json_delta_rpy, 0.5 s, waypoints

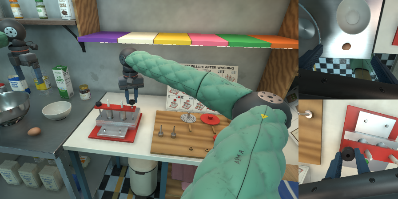R 805 4 172, 0 0 -100, -59 80 0, 28. L 674 458 270, 0 0 -100, 0 -100 0, 110. Base. Camera 202 -290 551, 83 28 -49, 32 -95 1

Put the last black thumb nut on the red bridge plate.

{"right": {"position": {"x": 1.1, "y": 1.8, "z": -5.0}, "rotation": {"roll": -0.1, "pitch": 0.0, "yaw": 0.1}, "grip": 0.17}, "left": {"position": {"x": 0.1, "y": 0.3, "z": -0.2}, "rotation": {"roll": 0.0, "pitch": -0.1, "yaw": 0.0}}, "base": {"forward": 0.2, "left": -0.4, "turn_left": 0.0}}
